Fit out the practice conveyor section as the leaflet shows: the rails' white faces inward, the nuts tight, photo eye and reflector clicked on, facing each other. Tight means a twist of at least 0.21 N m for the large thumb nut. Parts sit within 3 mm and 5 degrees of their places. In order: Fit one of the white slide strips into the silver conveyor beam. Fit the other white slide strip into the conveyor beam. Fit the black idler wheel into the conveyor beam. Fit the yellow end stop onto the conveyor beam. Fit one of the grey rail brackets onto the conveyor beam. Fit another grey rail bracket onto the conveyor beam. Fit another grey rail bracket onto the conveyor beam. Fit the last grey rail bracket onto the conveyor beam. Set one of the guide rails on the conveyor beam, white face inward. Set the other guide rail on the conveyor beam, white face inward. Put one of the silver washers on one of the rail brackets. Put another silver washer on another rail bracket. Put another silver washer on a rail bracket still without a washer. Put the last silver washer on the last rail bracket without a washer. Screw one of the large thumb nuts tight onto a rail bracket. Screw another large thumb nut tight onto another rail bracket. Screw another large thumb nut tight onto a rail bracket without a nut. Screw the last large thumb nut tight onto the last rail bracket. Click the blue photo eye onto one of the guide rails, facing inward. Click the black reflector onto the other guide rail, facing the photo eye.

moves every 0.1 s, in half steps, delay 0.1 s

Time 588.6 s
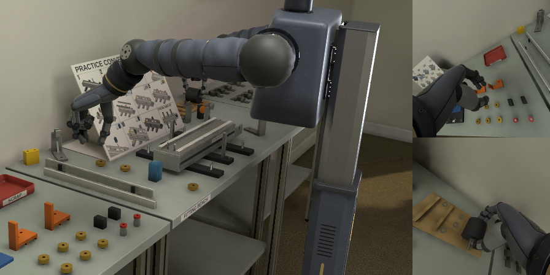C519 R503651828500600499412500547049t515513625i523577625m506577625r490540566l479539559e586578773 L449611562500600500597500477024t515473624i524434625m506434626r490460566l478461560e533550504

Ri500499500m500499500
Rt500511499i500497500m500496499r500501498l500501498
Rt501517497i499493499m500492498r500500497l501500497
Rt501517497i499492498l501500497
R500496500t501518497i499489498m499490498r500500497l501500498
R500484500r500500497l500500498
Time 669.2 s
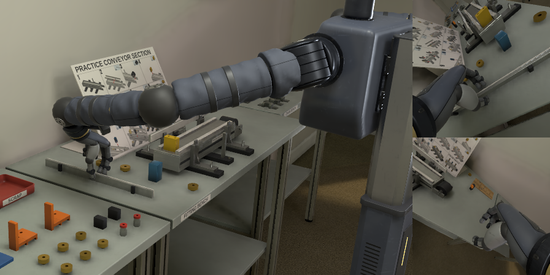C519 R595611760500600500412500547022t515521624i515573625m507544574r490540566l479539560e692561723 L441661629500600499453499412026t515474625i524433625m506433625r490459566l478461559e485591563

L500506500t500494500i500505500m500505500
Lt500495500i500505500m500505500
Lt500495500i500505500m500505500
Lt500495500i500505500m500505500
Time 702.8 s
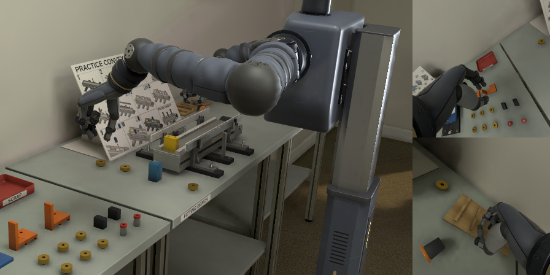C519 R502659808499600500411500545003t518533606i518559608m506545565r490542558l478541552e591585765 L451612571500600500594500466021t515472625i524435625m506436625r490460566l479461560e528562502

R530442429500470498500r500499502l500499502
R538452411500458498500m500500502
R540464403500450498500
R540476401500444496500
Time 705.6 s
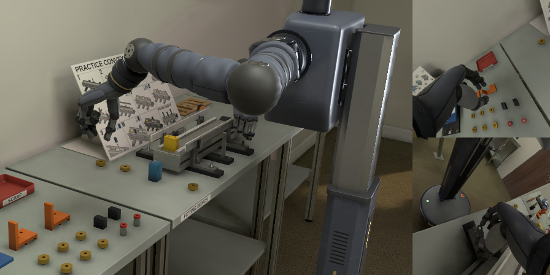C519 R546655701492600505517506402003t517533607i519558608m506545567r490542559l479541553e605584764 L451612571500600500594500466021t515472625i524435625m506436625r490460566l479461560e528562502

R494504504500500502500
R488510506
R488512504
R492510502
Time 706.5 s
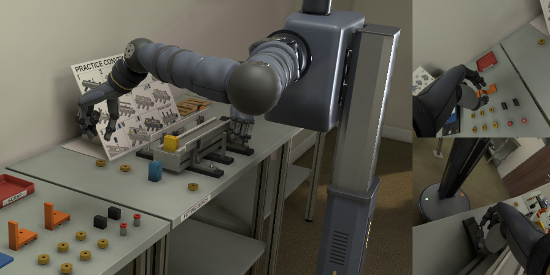C519 R544657702491599505517506402003t517533607i519558608m506545567r490542559l479541553e603585764 L451612571500600500594500466021t515472625i524435625m506436625r490460566l479461560e528562502

R500504500
R500508500
R500510500
R500512500
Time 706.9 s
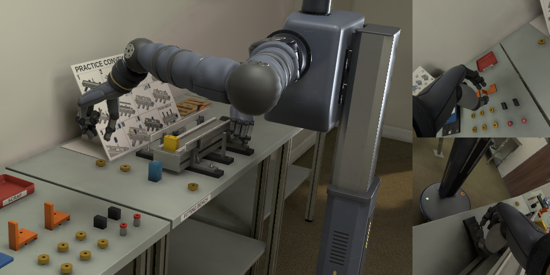C519 R543659702491599505517507402003t517533607i519558608m506545567r490542559l479541553e603586764 L451612571500600500594500466021t515472625i524435625m506436625r490460566l479461560e528562502

R500512500
R500512500
R500510500
R500508500
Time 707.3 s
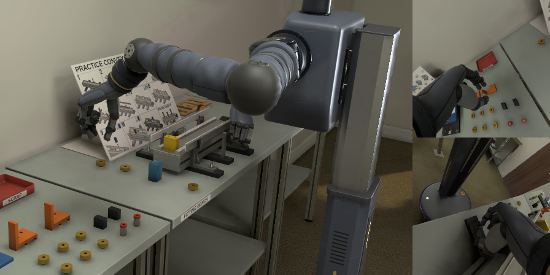C519 R543661702491599505517507402003t517533607i519558608m506545567r490542559l479541553e602587764 L451612571500600500594500466021t515472625i524435625m506436625r490460566l479461560e528562502

hold
hold
hold
Rt500501499i500498499
Rt500499500i500501500
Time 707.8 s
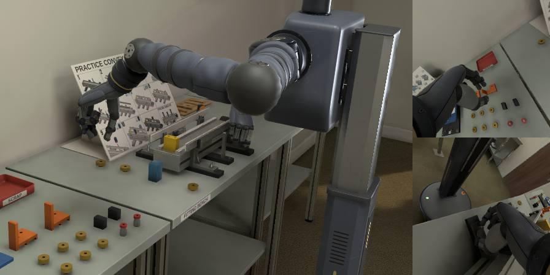C519 R543662702491599505517507402003t517533607i519558608m506545567r490542559l479541553e602587764 L451612571500600500594500466021t515472625i524435625m506436625r490460566l479461560e528562502

Rt500498500i500502500
Rt500496500i500504500
Rt500495500i499507500m500499503r500500502l500500502
Rt500497500m500499505r500500503
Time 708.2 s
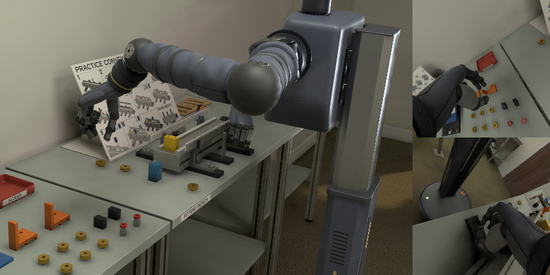C519 R543662702491599505517507402006t517531607i519560608m506545567r490542559l479541553e602587764 L451612571500600500594500466021t515472625i524435625m506436625r490460566l479461560e528562502

Rm500500505r500501503
Rm500500504r500500502l500500502
Rm500500503r500500502
R502498500t500501500r500500502
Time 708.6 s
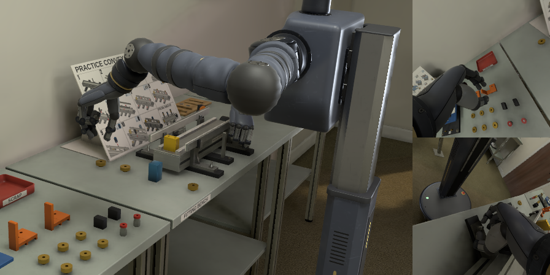C519 R543662702491599505517507402012t517528607i518565608m506544572r490542562l478541556e602587764 L451612571500600500594500466021t515472625i524435625m506436625r490460566l479461560e528562502

R502482500r500500502l500500502
R500460502
R502432512500504500500r500499501
R505410528500512500500l500499501
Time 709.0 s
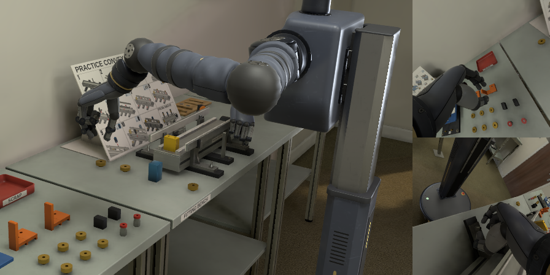C519 R544658702491599505517507402011t518529607i518566608m506544574r490542564l478541558e603585764 L451612571500600500594500466021t515472625i524435625m506436625r490460566l479461560e528562502

R501404548500522500500r500499501
R495412566498532500500r500499501
R482432580498542498500
R470454589498552498500l501499501
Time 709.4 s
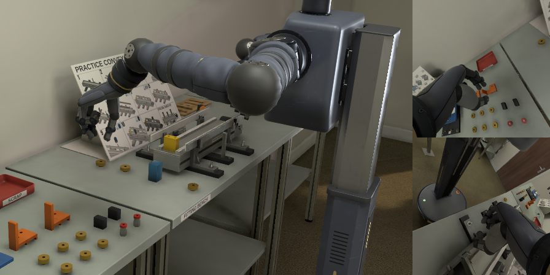C519 R544638712491599506502507400011t518529607i518566608m506544574r490541565l478540559e614575764 L451612571500600500594500466021t515472625i524435625m506436625r490460566l479461560e528562502

R462478593498560498500
R458494593498564498500
R458508587498566498500
R458514581498566500500
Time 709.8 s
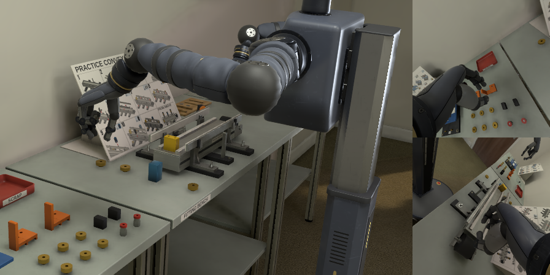C519 R536632731496600507460505408011t518529607i518566608m506544574r490540566l479539560e621570762 L451612571500600500594500466021t515472625i524435625m506436625r490460566l479461560e528562502

R460518579498566500500
R460518577500566500500
R460518573500568500500
R460518573498568502500
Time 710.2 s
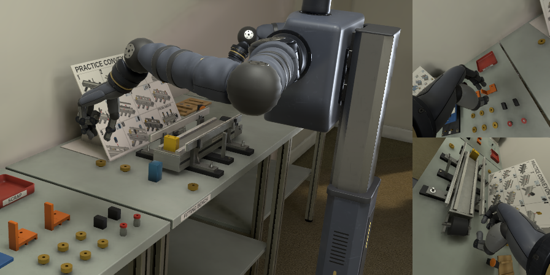C519 R528635748500600506421504438011t518529607i518566608m506544574r490540566l479539560e622570762 L451612571500600500594500466021t515472625i524435625m506436625r490460566l479461560e528562502

R462518573498566502500
R462518571500566502500
R462516571500566502500e476510507
R462516571500566502500e466508509
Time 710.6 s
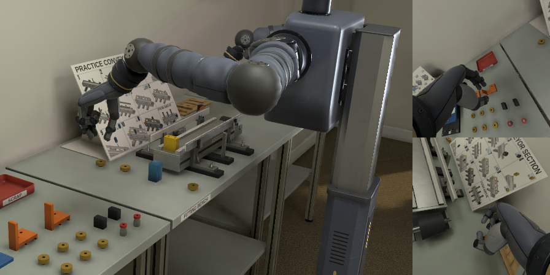C519 R520639764503600503401503484011t518529607i518566608m506544574r490540566l479539560e619572763 L451612571500600500594500466021t515472625i524435625m506436625r490460566l479461560e528562502

R460518575500566502500
R458518575500566502500
R458518577500568502500
R458520579502568502500
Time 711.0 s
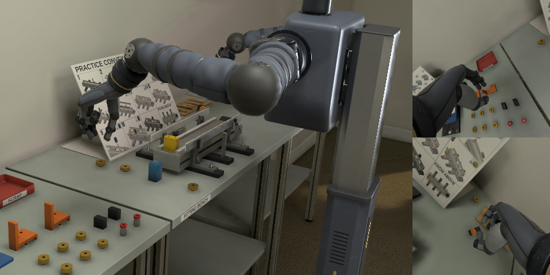C519 R511642780503600500406502533011t518529607i518566608m506544574r490540566l479539560e611575765 L451612571500600500594500466021t515472625i524435625m506436625r490460566l479461560e528562502

R456522583502566502500
R454522585502564502500
R454524587502562502500
R452528589502558500500
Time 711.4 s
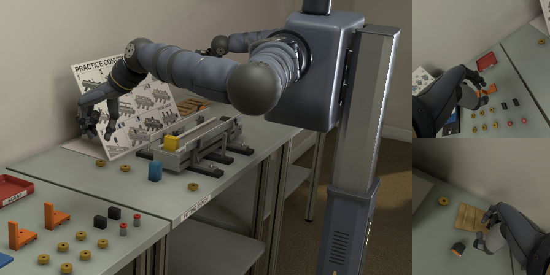C519 R502647798501600499433501574011t518529607i518566608m506544574r490540566l479539560e596581765 L451612571500600500594500466021t515472625i524435625m506436625r490460566l479461560e528562502

R454534583502548500500
R460538573504538500500
R473538549504526500500
R483538526504514500500
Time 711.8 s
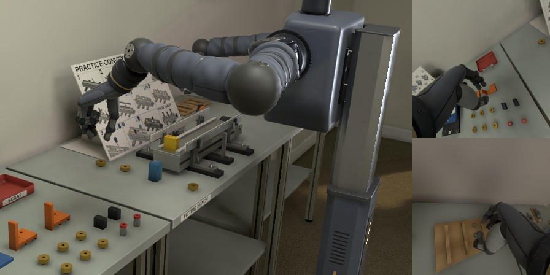C519 R493654816500600498464501593011t518529607i518566608m506544574r490540566l479539560e575588761 L451612571500600500594500466021t515472625i524435625m506436625r490460566l479461560e528562502

R494528510
hold
hold
R504514500500500500500
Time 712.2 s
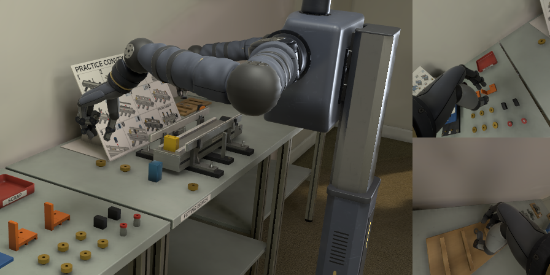C519 R491659820500600500470500595011t518529607i518566608m506544574r490540566l479539560e567591758 L451612571500600500594500466021t515472625i524435625m506436625r490460566l479461560e528562502

R508528502500502500500
R506530500
R504524500
R502518500
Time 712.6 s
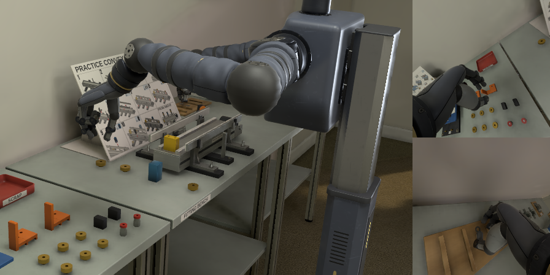C519 R492664820500600500470500596011t518529607i518566608m506544574r490540566l479539560e567593758 L451612571500600500594500466021t515472625i524435625m506436625r490460566l479461560e528562502

R500514500
R500508500
hold
Rt500504499i500496500
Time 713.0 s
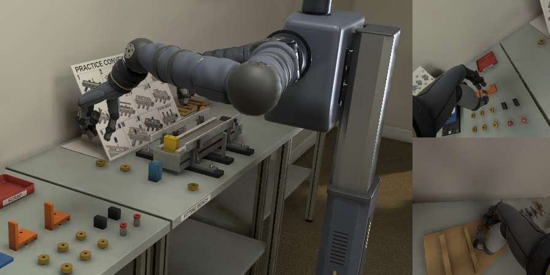C519 R492666820500600500470500596010t517529607i518565608m506544574r490540566l479539560e566594757 L451612571500600500594500466021t515472625i524435625m506436625r490460566l479461560e528562502

Rt500505499i500495500
Rt500504500
Rt500502500i500496500
Rt500501500i500496500
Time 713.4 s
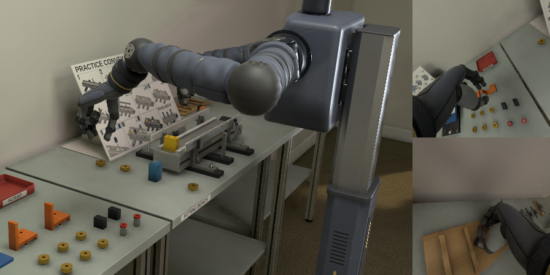C519 R492666820499600500470500596004t518533606i518561607m506544574r490540566l479539560e566594757 L451612571500600500594500466021t515472625i524435625m506436625r490460566l479461560e528562502

Rt500502500i500496501
Rt500498500i500499500
Rt500501499i500498499m500500499r500500499l500500498
Rt501502498i501498498m500500497r500500497
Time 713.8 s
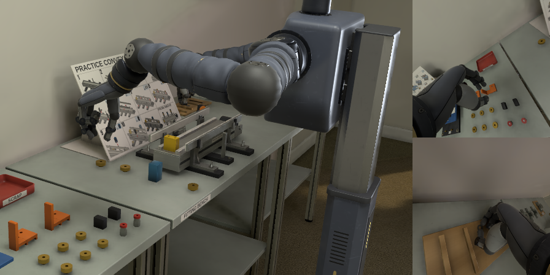C519 R492666820499600500470500596003t517533606i518559608m506544574r490540566l479539560e566594757 L451612571500600500594500466021t515472625i524435625m506436625r490460566l479461560e528562502

Rt501504499i501496499l501500497
Rm500500497r500500497
Rt500503499m500500497r500500497l501501497
Rm500500497
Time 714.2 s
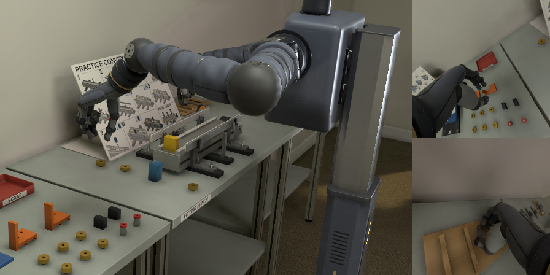C519 R492666820499600500470500596003t518533606i519559607m507544571r490540563l479539557e566594757 L451612571500600500594500466021t515472625i524435625m506436625r490460566l479461560e528562502

Rt500504498m500500497r500500497l500500498
Rm500500497l500500498
hold
Rm500501498r500501498
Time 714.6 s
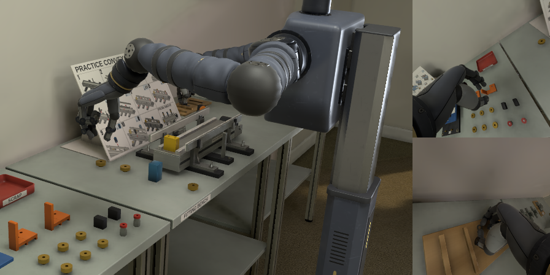C519 R492666820499600500470500596003t517533606i519558608m507544566r490540559l479540554e566594757 L451612571500600500594500466021t515472625i524435625m506436625r490460566l479461560e528562502

Rm500501498l500501499
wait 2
R500496500r499501499l500501499
R500488500e504486506
R500482500
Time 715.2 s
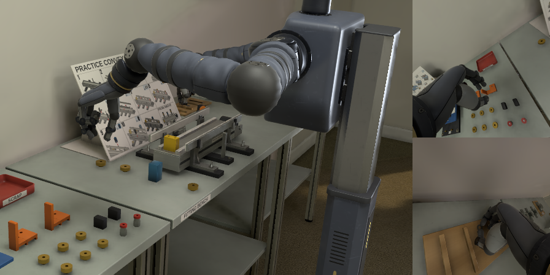C519 R492666820500600500470500595003t517533606i519558608m507545564r490542557l478541552e566594757 L451612571500600500594500466021t515472625i524435625m506436625r490460566l479461560e528562502

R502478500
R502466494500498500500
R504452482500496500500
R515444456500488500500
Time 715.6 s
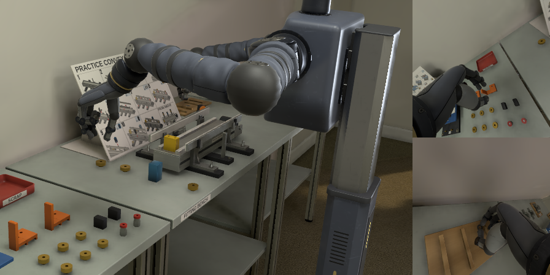C519 R492660819500600500469500595003t517534606i519558608m507545564r490542557l478541552e569591759 L451612571500600500594500466021t515472625i524435625m506436625r490460566l479461560e528562502

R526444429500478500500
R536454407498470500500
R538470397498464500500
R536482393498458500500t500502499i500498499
